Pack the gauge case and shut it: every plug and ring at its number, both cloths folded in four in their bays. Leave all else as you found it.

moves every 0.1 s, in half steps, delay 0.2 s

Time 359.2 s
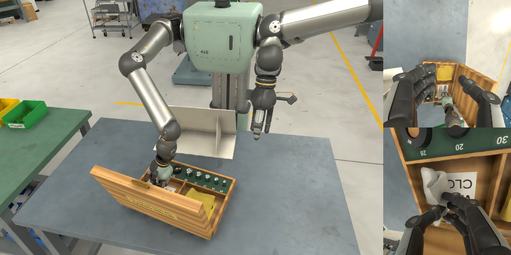C537 R450711429470595507586530458000t500489644i523499645m500506648r477496644e439594473 L545633415491597477465476410044t500531645i523470646m500470646r477470647e622548444

R519518494501500508500
R519516491501500508500
R517514493504500508500
R516512494503500507500
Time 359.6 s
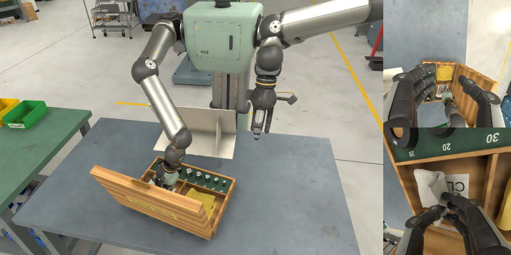C537 R454716427465593509584536459000t500489644i523499645m500506648r477496644e450600470 L545633415491597477465476410044t500531645i523470646m500470646r477470647e622548444

R514508495501500506500
R510504500
hold
hold
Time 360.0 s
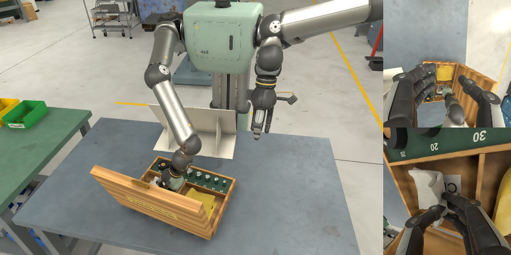C537 R458718425461591511582540460000t500489644i523499645m500506648r477496644e461606469 L545633415491597477465476410044t500531645i523470646m500470646r477470647e621548444

R498498503500500500500
hold
hold
hold
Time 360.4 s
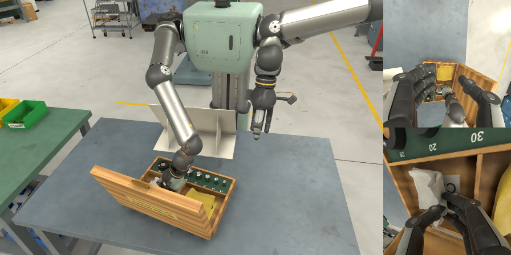C537 R458718425460591511582541460000t500489644i523499645m500506648r477496644e462606469 L544633415491597477465476410044t500531645i523470646m500470646r477470647e621548444

hold
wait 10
R500496503m500493497r500501500
R502494501t500505498i500503501m500495498r500504501
R504490501t500500499i500509502m500502499r500512502
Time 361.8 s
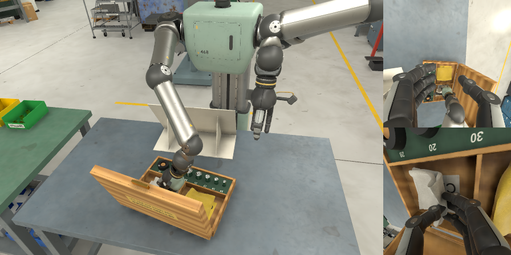C537 R458718425460591511582541460000t500489644i523499645m500506648r477496644e462606469 L545633415491597477465476410044t500531645i523470646m500470646r477470647e621548444

R506488502t500501501
R507486500t500497501i500510501m500505499r500512501
R507486500t500499501i500505500m500503500r500506501
R511482498t500496500i500506500m500505500r500507500
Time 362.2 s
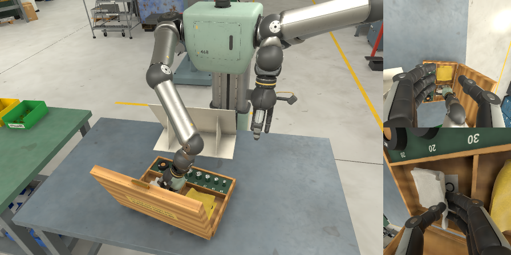C537 R459717425461591511582541460001t500489644i523506646m500508647r477504646e462605469 L545633415491597477465476410044t500531645i523470646m500470646r477470647e621548444

R515480496t500493500i500507500m500507500r500508500
R519478494t500490500i500510500m500510500r500510500
R519476494t500490500i500510500m500510500r500510500
R515468496498500496500
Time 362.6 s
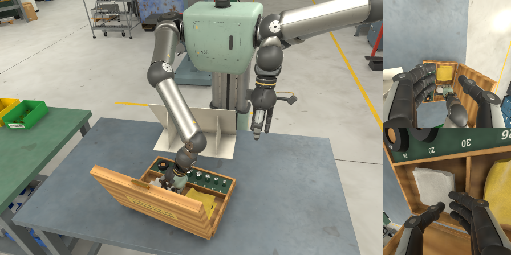C537 R461713424460591511582541460010t500485645i523513647m500513647r477513646e464604469 L545633415491597477465476410044t500531645i523470646m500470646r477470647e621548444

R509460501496500492500
R500452507495500486500
R494446515491500481500
R488444521491498479500
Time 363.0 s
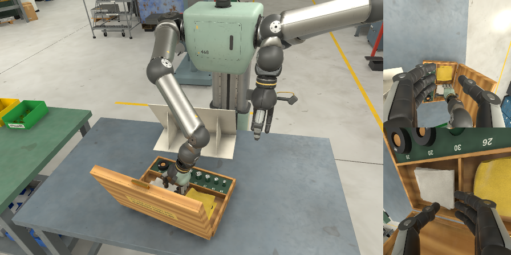C537 R465706422464593509584537459029t500476645i523523647m500523647r477523646e458596468 L545633415491597477465476410044t500531645i523470646m500470646r477470647e621548444

R484446523492498480500
R491466516497500488500
R497486508498500496500
hold
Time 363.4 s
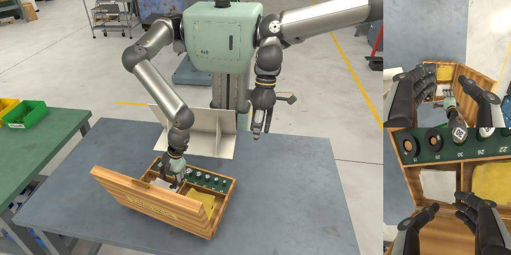C537 R464696425476597504588523458030t500476645i523523647m500523647r477523646e441587471 L544633415491597477465476410044t500531645i523470646m500470646r477470647e621548444

hold
hold
hold
hold
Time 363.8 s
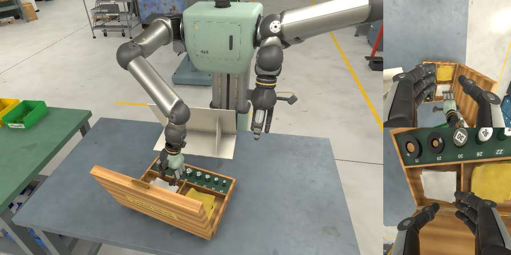C537 R463694426478598503588521458030t500476645i523523647m500523647r477523646e439586472 L545633415491597477465476410044t500531645i523470646m500470646r477470647e622548444

R496498505
hold
hold
hold
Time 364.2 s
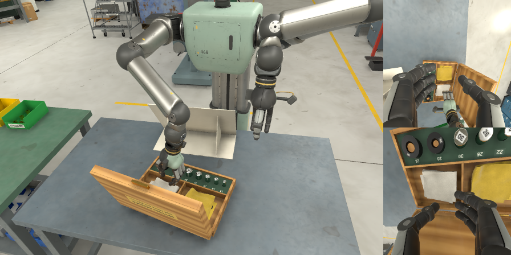C537 R463694426478598503588521458030t500476645i523523647m500523647r477523646e439586472 L544633415491597477465476410044t500531645i523470646m500470646r477470647e622548444

R494488508500500497500t500499500 L478500496t500501500m500499500
R487474515499500494500t500498500i500502500m500502500r500502500 L453502490497502500500i500499500r500499500
R478462521499500492500 L427502482494502501500
R474456526500500490500 L413502477493502503500t500502500i500498500m500499500r500498500
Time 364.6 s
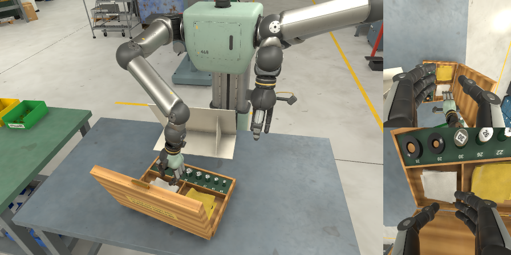C537 R463693426479598503588521458030t500475645i523523647m500523647r477523646e438585473 L543633414491597477465476410044t500532645i523470646m500470646r477470647e620548444

R474452526500500490500t500498500i500502500m500502500r500502500e453466528 L411500473493502503500m500498500
R476452527500500490500e455466529 L412500471495502504500e419492479
R477450528500500490500t500498500i500502500m500502500r500502500 L414500472495504504500t500502500i500498500r500499500
R475448528499500492500e454462536 L411500473492504504500m500499500r500498500
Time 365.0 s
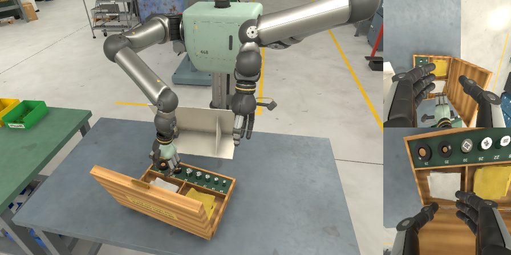C537 R458685431485599502590514458034t500474645i523525647m500525647r477525646e427578478 L526634409490596474464472411047t500533645i523469646m500469646r477469647e604545438

R473454530500500490500t500498500i500502500m500502500r500502500e460464538 L414504475493502503500t500502500i500498500m500498500
R475454528500500490500m500501500r500501500 L413504474493502503500
R473456530500500490500t500497500i500502500m500502500r500502500 L415504474493502503500t500502500r500498500
R475456531500500490500t500498500i500501500m500501500r500501500 L418502473492504504500i500499500m500498500
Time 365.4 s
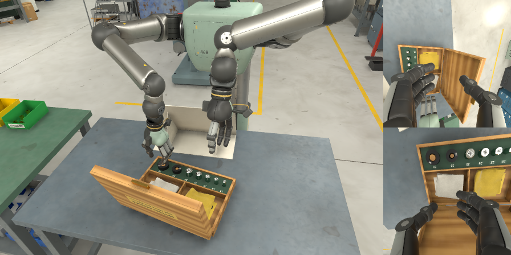C537 R453674436492600501590507458038t500472645i523527647m500527647r477527646e416570487 L507634402487595470462468413049t500534645i523467646m500467646r477467647e586545434

R472456539500500493500t500497500i500503500m500503500r500503500 L423506474
R469454547501500496500t500499500i500501500m500501500r500501500 L426508476496502502500i500499500e423512501
R461452554t500497500i500503500m500503500r500503500e465462559 L432508478
R456452562t500499500i500501500m500501500r500501500e468454565 L438510480
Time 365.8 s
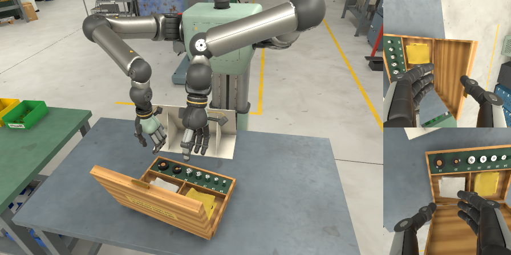C537 R446663444499600500591501458043t500469645i523530647m500530647r477530646e404564501 L486636395485593467461464415053t500536645i523466646m500465646r477466647e565548434

R453452565t500496500i500503500m500504500r500504500e466466571 L441510482
R453450565t500498500i500501500m500501500r500501500e466480574 L444508482
R452452564t500496500i500504500m500504500r500504500e472476576 L445512480
R452450564t500499500i500502500m500501500r500501500e480468579 L444512479
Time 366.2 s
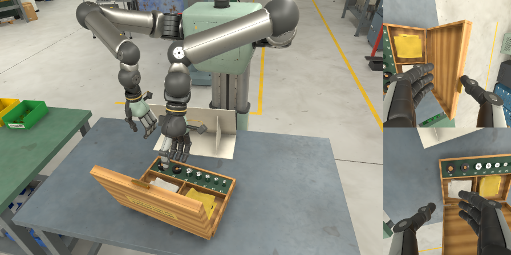C537 R437654456500600500591500458046t500467645i523531647m500531647r477531646e398557513 L474638390485593466461463416053t500536645i523466646m500465646r477465647e554551435

R453452562t500496500i500504500m500504500r500504500e480480579 L441510479499500502500
R453454562t500498500i500501500m500501500r500501500e481494578 L444510479
R455456559t500496500i500503500m500504500r500504500e488488575 L448510480
R460460552t500498500i500501500m500501500r500501500e494488563 L456510483
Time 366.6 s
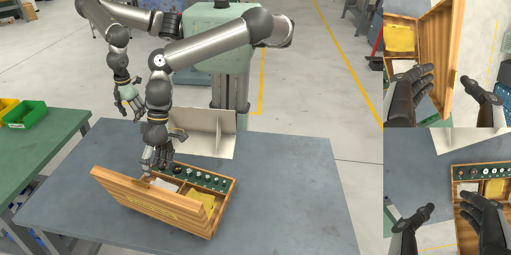C537 R426644469500600500591500458052t500465645i523534647m500534647r477534646e392553532 L461641386485593467461463416053t500536645i523466646m500465646r477465647e539557439

R474468540t500497500i500503500m500503500r500503500e496494544 L468506487
R487478525 L480502490
R496488512 L494500495
hold
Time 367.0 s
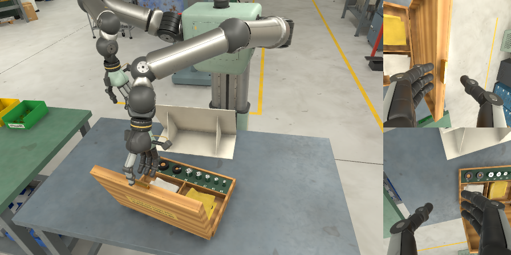C537 R417636481500600500591500458058t500461645i523537647m500537647r477537646e390552548 L449643381485593466461463416053t500536645i523466646m500465646r477465647e523566446

hold
L505498504
hold
hold
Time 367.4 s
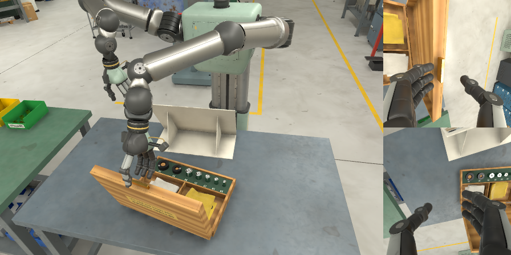C537 R416635481500600501591500458060t500461645i523538647m500538647r477538646e390552548 L448644381484593466461463416053t500536645i523466646m500465646r477465647e523566447

R503498502
R507498500 L510498503
hold
hold
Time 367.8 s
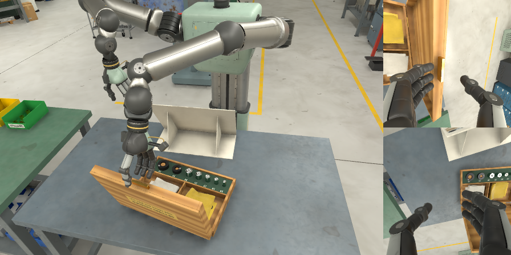C537 R416635482500600501591500458060t500461645i523538647m500538647r477538646e390552549 L448644381484593466461463416053t500536645i523466646m500465646r477465647e523566447

R504496501
L504498505
hold
L507508507
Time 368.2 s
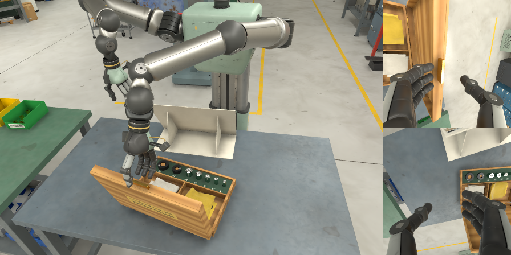C537 R417635481500600501591500458060t500461645i523538647m500538647r477538646e390551548 L449644381484593466461463416053t500536645i523466646m500465646r477465647e524566446

L509518511
L511526513
L511526513
L509526514
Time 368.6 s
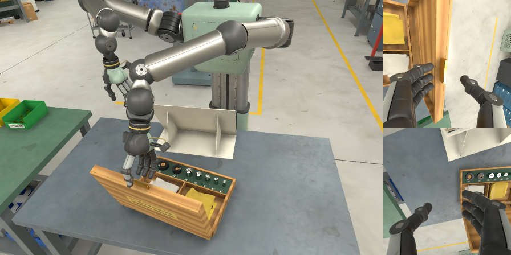C537 R417635481500600501591500458060t500461645i523538647m500538647r477538646e390551548 L449646382484593466461463416053t500536645i523466646m500465646r477465647e525566445

L508522513
L506514509
hold
hold
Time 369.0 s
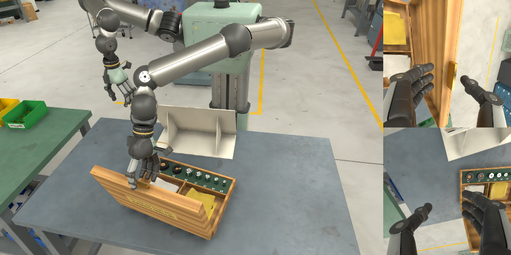C537 R417635481500600501591500458060t500461645i523538647m500538647r477538646e390551548 L450652384484593466461463416053t500536645i523466646m500465646r477465647e527568443

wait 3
L506498499
hold
hold
L504498501
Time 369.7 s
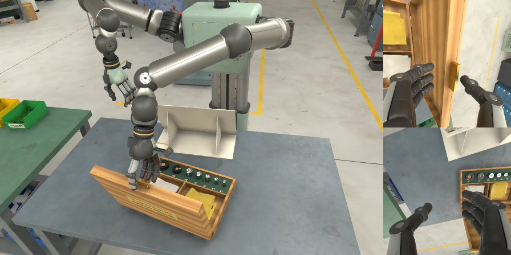C537 R417635481500600501591500458060t500461645i523538647m500538647r477538646e390551548 L450652384484593466461463416053t500536645i523466646m500465646r477465647e527568443

hold
L505498504
L505502506
L505506506
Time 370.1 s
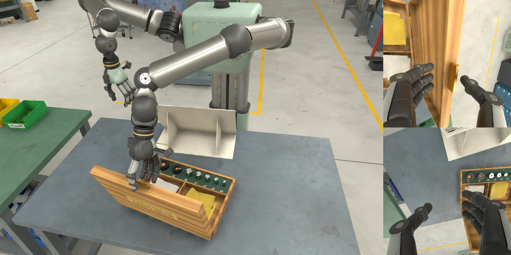C537 R417635481500600501591500458060t500461645i523538647m500538647r477538646e390551548 L450652384484593466461463416053t500536645i523466646m500465646r477465647e527568443

L505510506
L504508505
L505504506
L507500507
